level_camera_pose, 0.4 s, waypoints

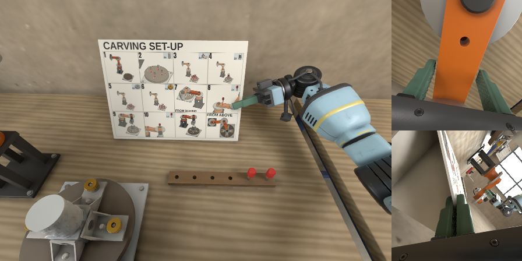R 127 359 406, -94 29 -14, -2 -50 -87, 3. L -530 229 311, -1 100 0, -94 0 -33, 60. Base. Head 0 50. Camera 469, 0 77 64, 100 0 0
R532590351406529486498450413003 L367557328499600500406500467060 B500500500 E500500

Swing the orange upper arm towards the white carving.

R532590351406530486498451413000 L368558328500600500405500469040 E501500
